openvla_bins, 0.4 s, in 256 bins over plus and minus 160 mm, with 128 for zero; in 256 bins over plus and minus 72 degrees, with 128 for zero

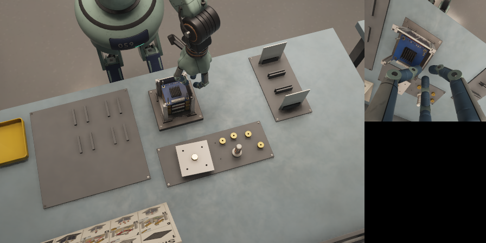R 29 -124 1151, -6 44 90, 96 -24 18, 17, tips 0 -17 146, 14 9 147, -14 8 147. Base. Camera 1136, 0 -41 -91

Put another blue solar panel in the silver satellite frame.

181 93 130 131 112 92 30 128 128 128 128 128 128 128 128 128 128 128 128
